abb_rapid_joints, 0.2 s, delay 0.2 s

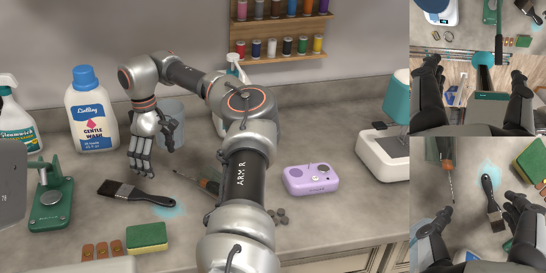R joints 100 25 -106 57 -78 96 72, 652 -223 1027, -13 -11 -98, -74 67 2, 97, tips 0 -58 145, 23 57 147, 0 57 147, -23 57 147. L joints 120 29 -81 83 -64 115 -27, 465 134 1319, 0 0 -100, 0 -100 0, 126, tips 0 76 145, 23 -74 147, 0 -74 147, -23 -74 147. Torso joints 705. Base. Camera -161 -207 1670, 80 -14 -58, -18 -98 -1
T_ROB_R: MoveAbsJ [100.1,25.2,-105.6,57.4,-78.0,95.6,72.4], vmax, fine, tool0;
T_ROB_R: g_MoveTo 97.2;
T_ROB_R: Set_thumb [0.0,-58.1,145.0];
T_ROB_R: Set_index [23.0,56.8,147.1];
T_ROB_R: Set_middle [0.0,56.8,147.1];
T_ROB_R: Set_ring [-23.0,57.0,146.8];
T_ROB_L: MoveAbsJ [120.2,28.6,-80.7,83.2,-64.2,115.2,-27.3], vmax, fine, tool0;
T_ROB_L: g_MoveTo 126.1;
T_ROB_L: Set_thumb [0.0,75.7,144.9];
T_ROB_L: Set_index [23.0,-74.0,146.5];
T_ROB_L: Set_middle [0.0,-74.0,146.5];
T_ROB_L: Set_ring [-23.0,-74.0,146.5];
Set_torso [704.8];
Set_base [0.0,0.0,0.0];

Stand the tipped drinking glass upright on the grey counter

T_ROB_R: MoveAbsJ [100.6,29.4,-109.3,51.3,-79.1,103.6,73.4], vmax, fine, tool0;
T_ROB_R: g_MoveTo 99.4;
T_ROB_R: Set_thumb [0.0,-59.6,144.8];
T_ROB_R: Set_index [23.0,57.6,147.0];
T_ROB_R: Set_middle [0.0,57.5,147.0];
T_ROB_R: Set_ring [-23.0,57.7,146.7];
T_ROB_L: MoveAbsJ [120.2,28.5,-80.7,83.1,-64.3,115.2,-27.3], vmax, fine, tool0;
